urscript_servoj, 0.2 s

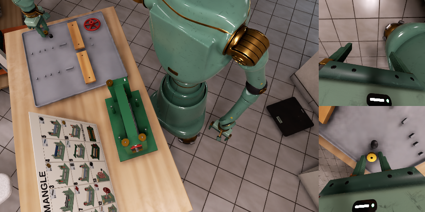R joints 101 83 -112 63 125 -87 -118, 383 -678 882, 0 0 -100, 85 53 0, 37. L joints -18 20 -17 56 28 -30 14, 75 343 423, 1 1 -100, 0 -100 -1, 110. Torso joints 300. Base. Camera 645 316 1765, -32 -26 -91, -64 77 1
servoj([1.7684, 1.4570, -1.9537, 1.1023, 2.1744, -1.5162, -2.0681]) # right
rq_move(169) # right
servoj([-0.3063, 0.3531, -0.3034, 0.9821, 0.4961, -0.5228, 0.2376]) # left
rq_move(0) # left
set_torso([0.300])
set_base([0.000, 0.000, 0.0000])

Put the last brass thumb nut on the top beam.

servoj([1.7584, 1.4528, -1.9560, 1.0987, 2.1745, -1.4997, -2.0760]) # right
set_base([0.000, 0.000, 0.0001])
